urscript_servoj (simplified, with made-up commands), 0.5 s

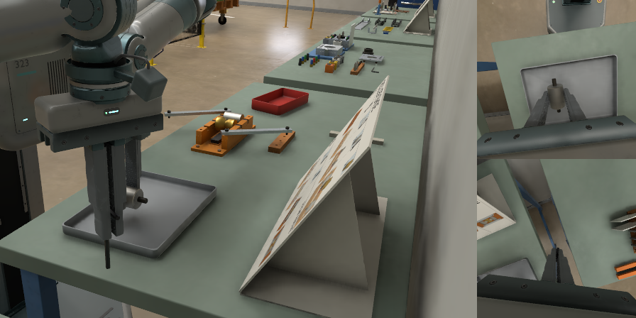R joints 111 44 -95 67 -80 105 -134, 694 -419 155, 0 0 -100, -39 -92 0, 4. L joints 115 -11 -106 78 -61 76 88, 533 -197 51, 0 0 -100, -11 99 0, 38. Torso joints 545. Base. Camera 1051 -806 467, -40 83 -39, 89 45 5
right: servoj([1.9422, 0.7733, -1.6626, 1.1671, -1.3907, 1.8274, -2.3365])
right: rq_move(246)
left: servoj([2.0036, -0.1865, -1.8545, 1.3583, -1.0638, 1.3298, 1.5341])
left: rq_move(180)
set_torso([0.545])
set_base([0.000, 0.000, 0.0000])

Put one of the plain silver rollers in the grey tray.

right: rq_move(255)
left: servoj([2.0018, -0.1870, -1.8564, 1.3612, -1.0661, 1.3256, 1.5361])
left: rq_move(200)
set_base([0.000, 0.000, -0.0007])
